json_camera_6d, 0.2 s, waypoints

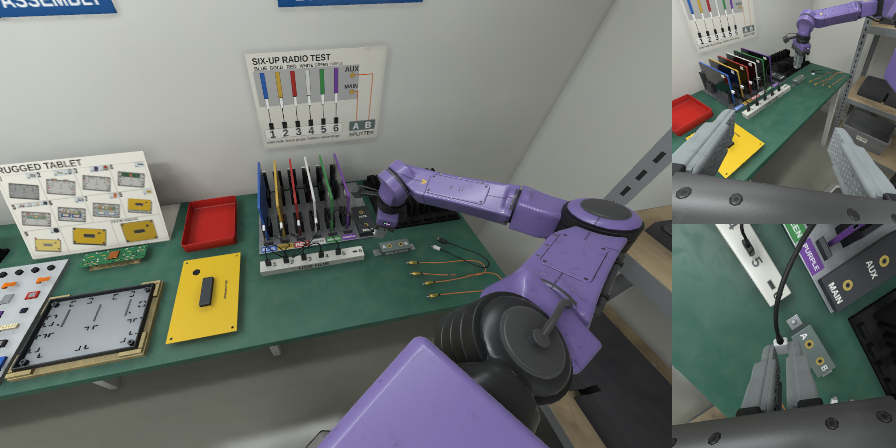R 127 21 781, -6 56 82, 19 -80 56, 12. L -384 221 267, 62 -33 71, 72 61 -33, 94. Base. Head -42 47. Camera 1533, 0 -68 -73
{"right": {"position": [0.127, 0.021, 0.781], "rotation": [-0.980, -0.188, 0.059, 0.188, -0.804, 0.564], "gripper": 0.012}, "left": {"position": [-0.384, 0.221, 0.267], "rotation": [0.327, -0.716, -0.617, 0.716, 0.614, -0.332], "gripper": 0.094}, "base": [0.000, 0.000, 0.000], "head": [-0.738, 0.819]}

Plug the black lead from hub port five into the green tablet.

{"right": {"position": [0.113, 0.004, 0.780], "rotation": [-0.972, -0.118, -0.205, 0.038, -0.932, 0.360], "gripper": 0.006}, "left": {"position": [-0.384, 0.221, 0.267], "rotation": [0.327, -0.716, -0.616, 0.717, 0.613, -0.332], "gripper": 0.094}, "base": [0.000, 0.000, 0.000], "head": [-0.737, 0.820]}
